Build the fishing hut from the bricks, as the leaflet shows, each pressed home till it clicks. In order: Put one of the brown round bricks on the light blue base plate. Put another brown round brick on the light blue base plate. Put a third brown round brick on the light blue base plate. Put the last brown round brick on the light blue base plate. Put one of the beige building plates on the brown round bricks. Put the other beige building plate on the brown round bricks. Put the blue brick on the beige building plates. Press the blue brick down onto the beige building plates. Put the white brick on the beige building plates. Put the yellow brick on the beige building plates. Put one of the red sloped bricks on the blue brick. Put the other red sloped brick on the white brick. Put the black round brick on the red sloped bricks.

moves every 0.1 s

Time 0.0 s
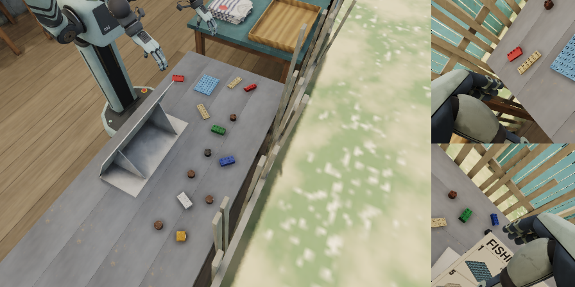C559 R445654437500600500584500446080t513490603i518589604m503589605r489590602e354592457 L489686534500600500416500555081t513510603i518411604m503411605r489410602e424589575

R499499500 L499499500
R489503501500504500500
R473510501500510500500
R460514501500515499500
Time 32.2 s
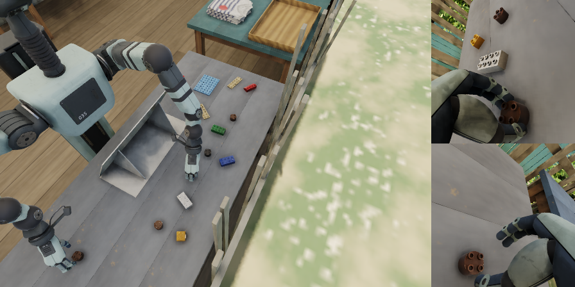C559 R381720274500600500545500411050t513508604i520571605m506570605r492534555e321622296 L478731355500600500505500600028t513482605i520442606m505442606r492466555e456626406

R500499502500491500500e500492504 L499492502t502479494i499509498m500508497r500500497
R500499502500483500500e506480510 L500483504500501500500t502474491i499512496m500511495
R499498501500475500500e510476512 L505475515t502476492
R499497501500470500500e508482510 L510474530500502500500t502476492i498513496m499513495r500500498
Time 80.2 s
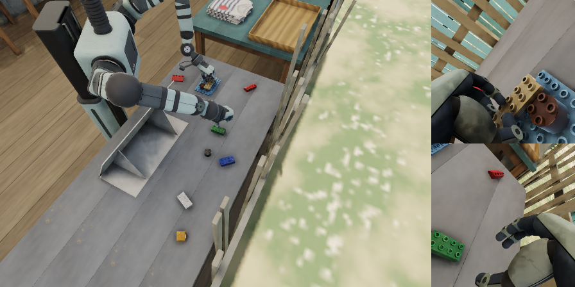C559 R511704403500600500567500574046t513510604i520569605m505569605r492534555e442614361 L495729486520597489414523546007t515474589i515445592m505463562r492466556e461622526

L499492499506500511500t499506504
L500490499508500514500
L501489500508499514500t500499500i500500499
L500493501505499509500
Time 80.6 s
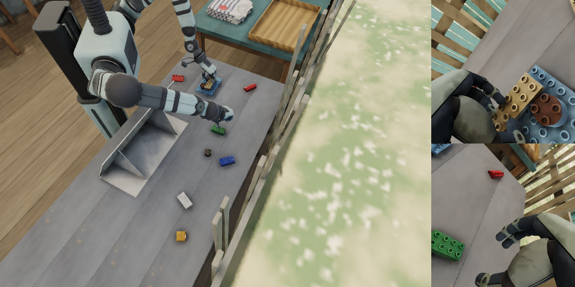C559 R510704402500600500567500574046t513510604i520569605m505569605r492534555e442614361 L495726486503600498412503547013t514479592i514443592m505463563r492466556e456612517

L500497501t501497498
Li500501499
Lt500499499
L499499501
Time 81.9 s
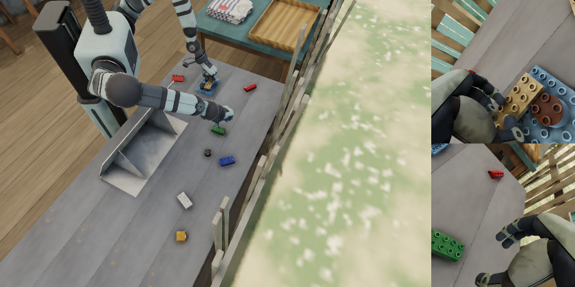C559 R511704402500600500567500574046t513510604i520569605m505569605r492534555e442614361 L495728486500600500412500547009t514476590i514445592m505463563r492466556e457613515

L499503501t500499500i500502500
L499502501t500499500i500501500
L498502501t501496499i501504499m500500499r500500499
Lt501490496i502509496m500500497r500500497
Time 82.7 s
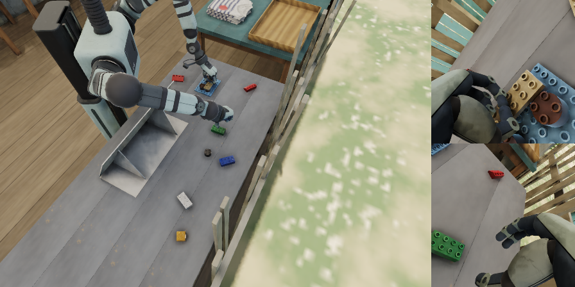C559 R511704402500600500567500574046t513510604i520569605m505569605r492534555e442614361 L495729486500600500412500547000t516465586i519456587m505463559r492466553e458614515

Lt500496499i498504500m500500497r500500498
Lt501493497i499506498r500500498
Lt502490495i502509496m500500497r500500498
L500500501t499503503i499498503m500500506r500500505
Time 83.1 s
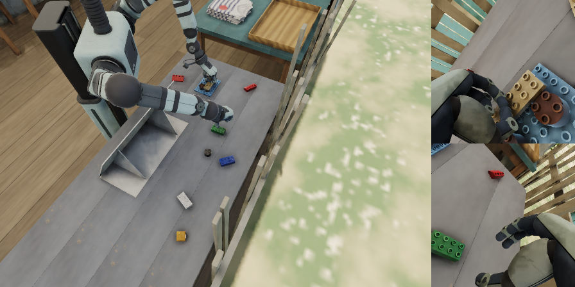C559 R510704402500600500567500574046t513510604i520569605m505569605r492534555e442614361 L495729486500600500412500547000t515465588i517456589m505463556r492466550e458614515

L500500501t499499503i498501503
L500499502t500499500i500500501r500500505
L499499502t501492497i501507496m500499500r500500499
L499499501t501492495i502509494m500500497
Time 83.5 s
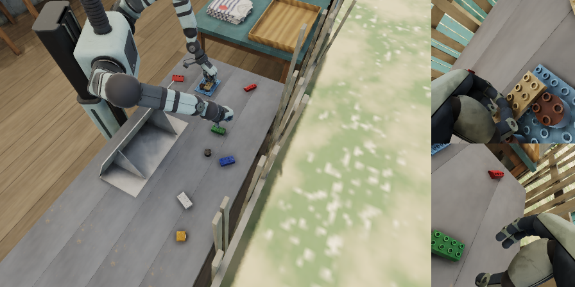C559 R510704402500600500567500574046t513510604i520569605m505569605r492534555e442614361 L495728486500600500412500547000t515465590i516456591m506463562r492466555e458614515

L499498501t501491495
L499497500r500500498
L499495501t501497497i501504497r500500499
L499494501t500506500i499494500m500500502r500500502
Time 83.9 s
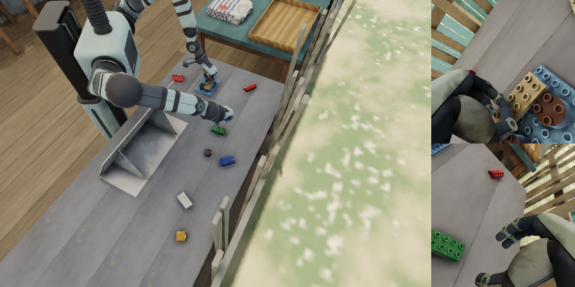C559 R511704402500600500567500574046t513510604i520569605m505569605r492534555e442614361 L495727486500600500412500547000t515465590i516456591m506464559r492466552e457613515

L499493501t499513501i498488500r500500503
L499494500t499513502i498487501r500500503
L499496500m500500502
Lt500504500
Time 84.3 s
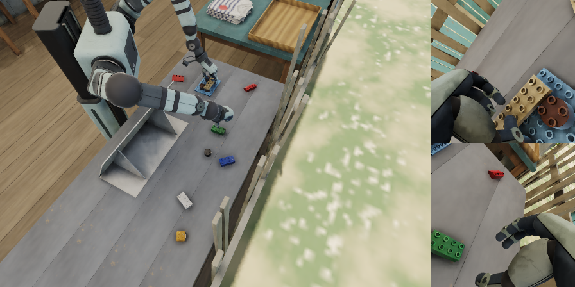C559 R510704402500600500567500574046t513510604i520569605m505569605r492534555e442614361 L495725486500600500412500547011t514477591i514444591m506464561r492466555e456611516

L499499501
hold
L499498501
L498491498500501500500
L497485493500502500500t500501500
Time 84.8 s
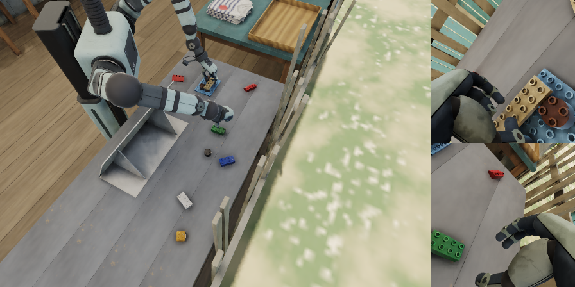C559 R511704402500600500567500574046t513510604i520569605m505569605r492534555e442614361 L495724486500600500412500548012t514478590i514442591m506464562r492466555e455610515

L495485479500508500500
L493490465500515500500
L492496455500519500500
L491499452500520500500
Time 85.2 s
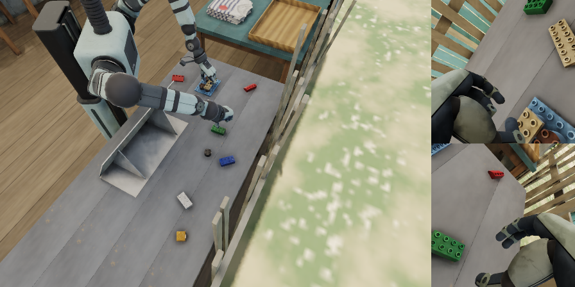C559 R510704402500600500567500574046t513510604i520569605m505569605r492534555e442614361 L493720473500600500422500563013t514479590i514442591m506464562r492466555e453608510

L490501452500520500500
L489501454499520499500
L490501454499520500500
L492502455500519500500e509515489
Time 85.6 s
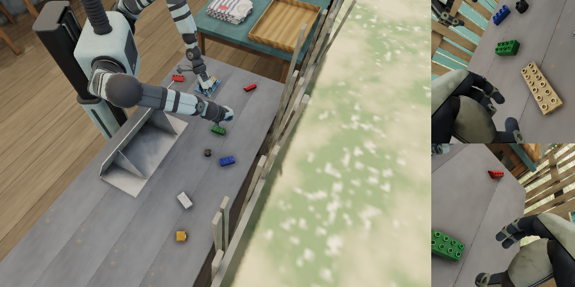C559 R510704402500600500567500574046t513510604i520569605m505569605r492534555e442614361 L489720453500600500443500582013t514479590i514442591m506464562r492466555e454611500

L494506464500515500500e511518495
L495509477499510500500e511518498
L496507489e508512499
hold
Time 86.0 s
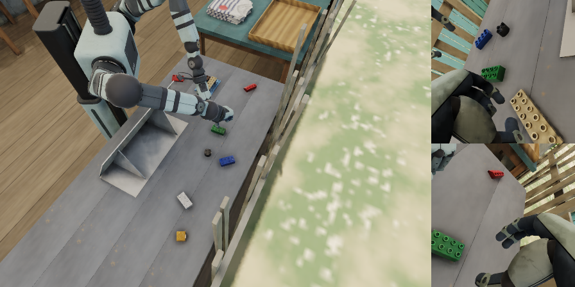C559 R511704402500600500567500574046t513510604i520569605m505569605r492534555e442614361 L487723442500600500457500590013t514479590i514442591m506464562r492466555e458617499

hold
hold
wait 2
L500499502
hold
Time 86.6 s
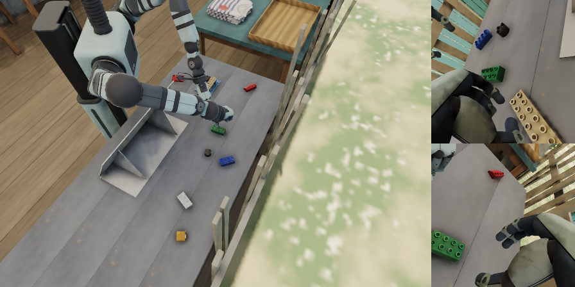C559 R511704402500600500567500574046t513510604i520569605m505569605r492534555e442614361 L487723442500600500457500590013t514479590i514442591m506464562r492466555e458617499

hold
hold
L501514501
L502527501e514525500
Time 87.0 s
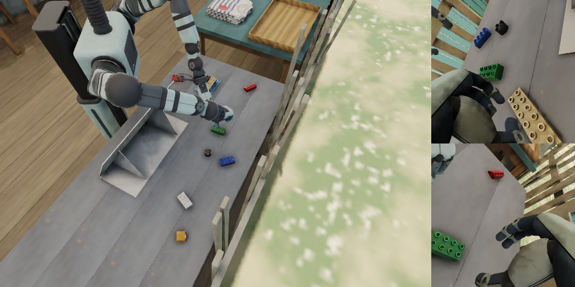C559 R510704402500600500567500574046t513510604i520569605m505569605r492534555e442614361 L488727442500600500457500590013t514479590i514442591m506464562r492466555e459618499

L502528501e516529505
L502518501e511521505
L499511501e506513501
L498508501500499499500e503508499
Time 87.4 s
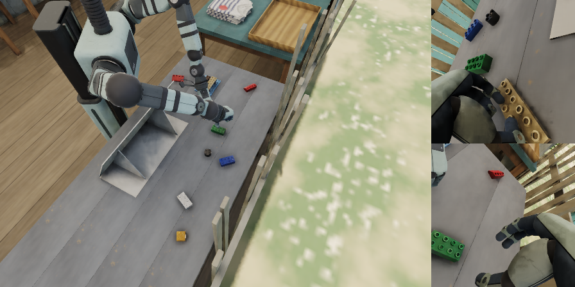C559 R511704402500600500567500574046t513510604i520569605m505569605r492534555e442614361 L488735442500600500457500590013t514479590i514442591m506464562r492466555e463627500

L498505500
L498504501t500499500i500501500
Lt501496501i501504501
L499504501
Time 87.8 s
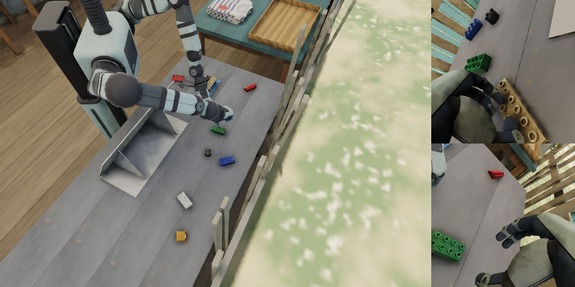C559 R510704402500600500567500574046t513510604i520569605m505569605r492534555e442614361 L488735442500600500456500590011t514477590i515444592m506464562r492466555e464628500

Lt501498501i499500500
Li500501499
Lt501497499i500503498m500500498r500500498
Lm500500497
Lt501495499i501505498r500500497
Lt500494499i501506498m500500497
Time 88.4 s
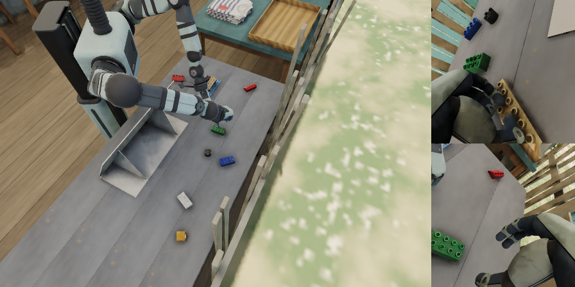C559 R510704402500600500567500574046t513510604i520569605m505569605r492534555e442614361 L488735442500600500456500590008t515476589i515447590m506464559r492466553e464628500

R499500498500501500500t500499500i500502500m500502500 L499499501t500494499m500500497r500500498
R501506484500508500500t500495500i500505500m500505500 L499493501i500504499r500500498
R505513467500516500500t500492500i500508500m500508500 L499485501500501500500i501505499m500500497r500500498
R507518452500522500500t500489500i500510500m500510500e493516482 L499476505500505500500t501497499i501503499r500500498
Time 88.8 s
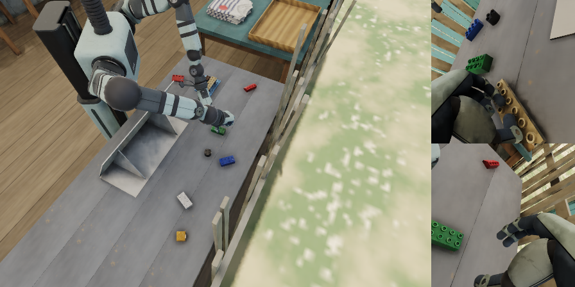C559 R512707396500600500575500567054t513506604i520573605m505573606r492534555e441616358 L489733442500600500457500590006t514474590i515447591m506464556r492466551e463626500

R506521446500525500500t500489500i500511500m500511500e493519481 L499472511500510500500t500499500i500502500r500499498
R505521449499525500500t500489500i500509500m500511500e496518485 L500474527500517500500m500499499
R505519458499522499500i500507500 L500478542500524500500m500499500
R505518470499516499500 L500484553499528500500t500497499i500503499
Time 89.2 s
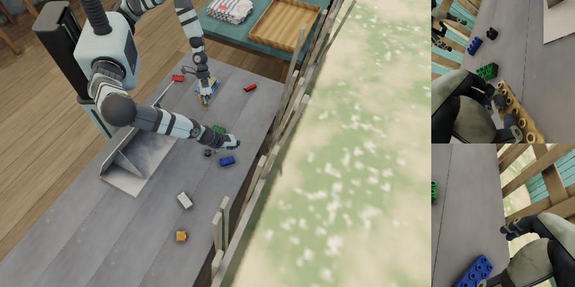C559 R515716375500600500593500538080t513492604i520586605m505586606r492534555e438623352 L489723452500600501478500598007t514474590i515448591m506463555r492465549e460618510

R503516482500510500500 L500489557499529501500m500500501
R501509491500505500500 L500491559500530501500
L501492558501530500500
L500496552500527500500r500500501
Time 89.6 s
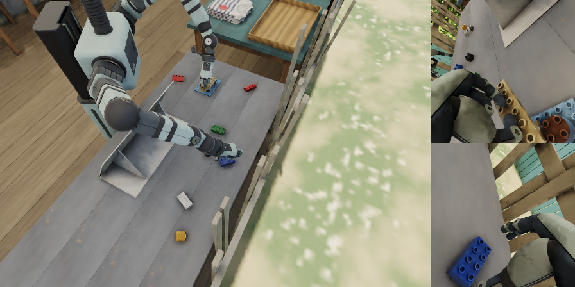C559 R516720369500600500596500529080t513492604i520587605m505587606r492534555e439626350 L489718475500600500520500598006t514474590i515448592m506463555r492465549e459617523

R499499501 L500502543500523500500
L500511528500516500500i500502499m500500501
L500517514501510500500t500498499m500500502r500500501
L499513505r500500501
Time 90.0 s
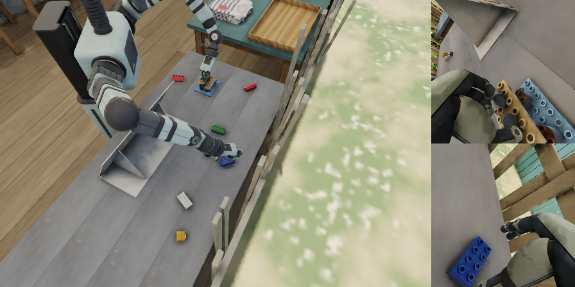C559 R516720370500600500596500529080t513492604i520587605m505587606r492534555e439626350 L489722488500600500544500590006t514474590i515448592m506463556r492465550e461621525

Lm500500502r500500502
L499500500500500500500t500499500i500501500
hold
Lm500500501
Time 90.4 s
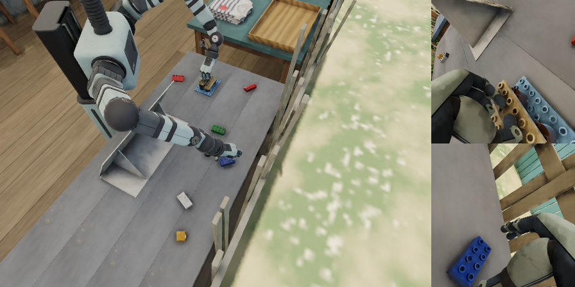C559 R516720370500600500596500529080t513492604i520587605m505587606r492534555e439626350 L489724488500600500545500589006t514474590i515448592m506463558r492465552e461622525

R499499501 Lr500501501
Lm500500502
Lr500501501
L498499500r500500501
hold
Lr500500501
Lm500500501
hold
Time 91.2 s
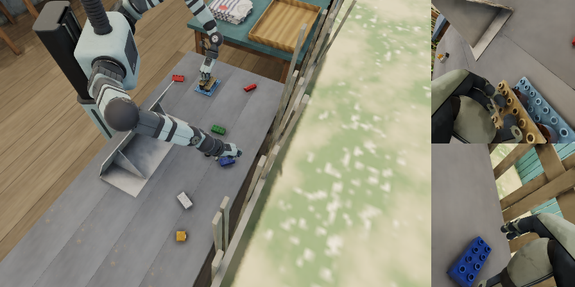C559 R516720370500600500596500529080t513492604i520587605m505587606r492534555e439626350 L489723488500600500545500589006t514474590i515448592m506463560r492466554e461622525

L498501502
L497504503500501500500
L497505503
L498504501
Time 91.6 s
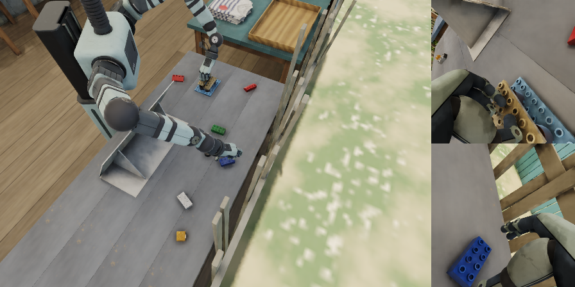C559 R516720370500600500596500529080t513492604i520587605m505587606r492534555e439626350 L488725488500600500546500589006t514474590i515448592m506463561r492466554e462623525

L499504501r500500501
L499506501
L499506500
L499504499
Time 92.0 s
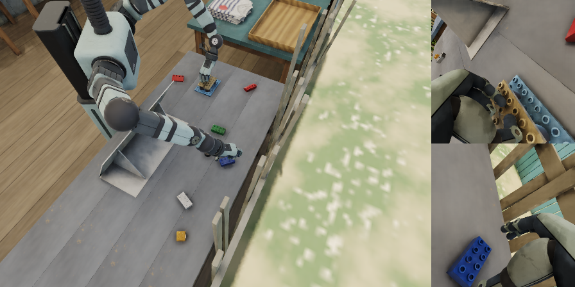C559 R516720370500600500596500529080t513492604i520587605m505587606r492534555e439626350 L488727488500600500546500589006t514474591i515448592m506463561r492466555e463624524

L500502499
L500502500
L501502500
L501502500
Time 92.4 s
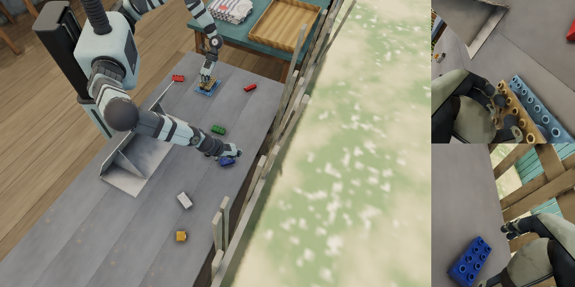C559 R516720370500600500596500529080t513492604i520587605m505587606r492534555e439626351 L489728488500600500546500589007t514475591i515448591m506463561r492466555e463625524

hold
Lr500500499
L500502501i500501500m500500499
Lt500498499r500500498
Lm500500498
L500501501t500496499i500503500m500500498r500500498
L501500501t501496499i501503499m500500497r500500498
L502499501r500500498
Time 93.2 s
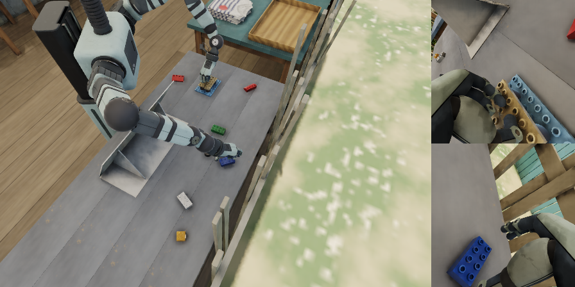C559 R516720370500600500596500529080t513492604i520587605m505587606r492534555e439626351 L489728488500600500546500589007t514475591i515448591m506463558r492466552e463625524

Lm500500497r500500498
L500500500t500497499i500502500r500499499
L499501499t500498499m499500500
Li500501500m500500501
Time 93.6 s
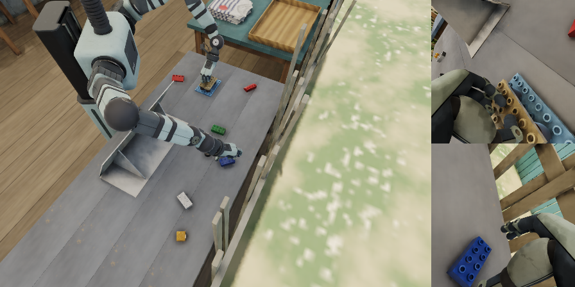C559 R516720370500600500596500529080t513492604i520587605m505587606r492534555e439626350 L490728487500600500546500589007t514475591i515448591m505463556r492465550e463625524

L499501500m500500502r500500501
Lt500498499m500500502r500500502
Lm500500503
Lt500499500r500500502
L499503501
L499506500
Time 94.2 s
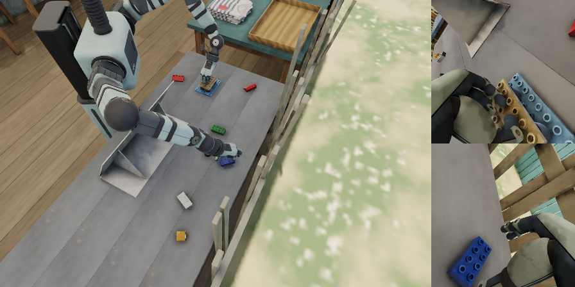C559 R516720370500600500596500529080t513492604i520587605m505587606r492534555e439626351 L490728487500600500546500589007t515475590i515449591m505463560r492465553e463626524

L499510501t500498499
L499514501t500497499i500501500
L499515501t500495499i500503500m500500498r500500499
L498514501r500500498
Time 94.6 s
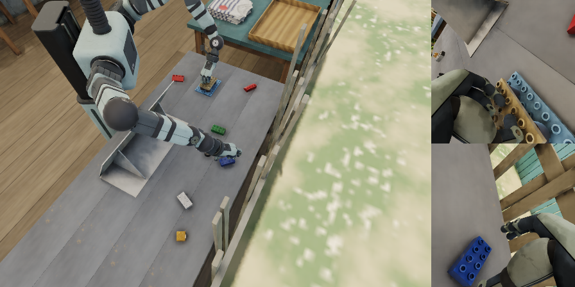C559 R515720370500600500596500529080t513492604i520587605m505587606r492534555e440626351 L490729487501600500546499589007t515475590i515448590m505463559r492465553e464627524

Lm500500497
Lr500500498
hold
L499515501
L499517501
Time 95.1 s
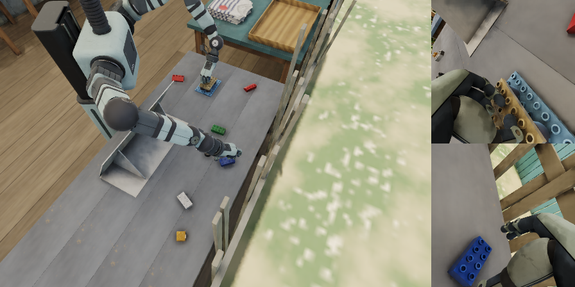C559 R515720370500600500596500529080t513492604i520587605m505587606r492534555e440626351 L490729487502600501546499589007t515475590i515448590m505463556r492465550e464627523

L499518501
hold
hold
L500513501493500506500
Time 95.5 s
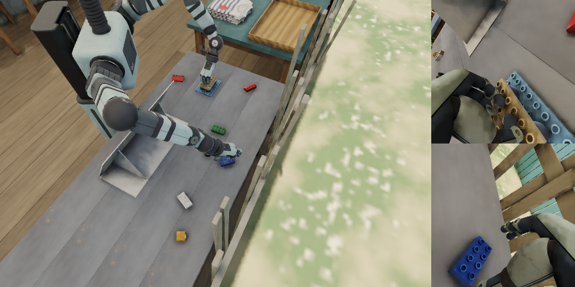C559 R515720370500600500596500529080t513492604i520587605m505587606r492534555e440626351 L490729487502600501546498589007t515475590i515448590m505463556r492465550e464627523

L500508501487500509500t500497500i500501501m500500501r500500501
L500506502484500510500t500499500i499498500m500500504r500501503
L499506502484501510500t500502501i499496500m500500505r500501505
L498505501488501507500t500503501m500500505
